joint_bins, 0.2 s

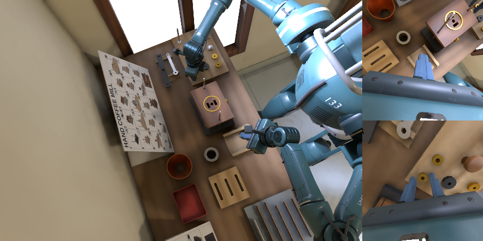R joints 62 73 -78 109 -103 78 -103, 395 -360 38, 0 0 -100, -64 -77 0, 32. L joints 105 34 -103 137 -115 60 -116, 350 9 186, 36 -41 -84, -74 -67 1, 0. Torso joints 384. Base. Camera 576 215 1241, -3 -31 -95, -93 37 -9

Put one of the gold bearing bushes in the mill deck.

126 127 127 127 126 125 128 74 128 128 128 128 128 128 128 3 128 128 128 128
